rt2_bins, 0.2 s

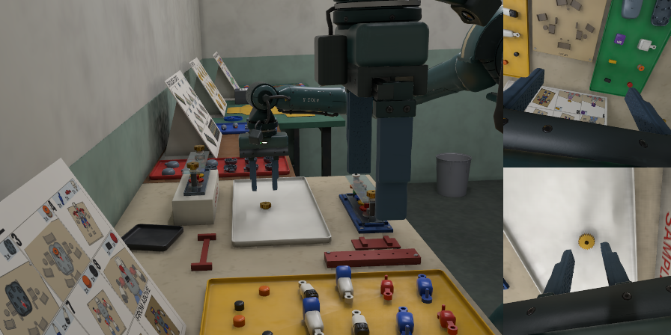R 510 -411 63, 0 0 -100, 100 4 0, 37. L 426 376 305, 0 0 -100, 0 100 0, 110. Base. Camera 514 790 429, 2 -97 -26, -100 -1 -4

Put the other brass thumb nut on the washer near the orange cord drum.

0 127 128 121 128 128 128 170 128 128 128 128 128 128 0 128 128 128
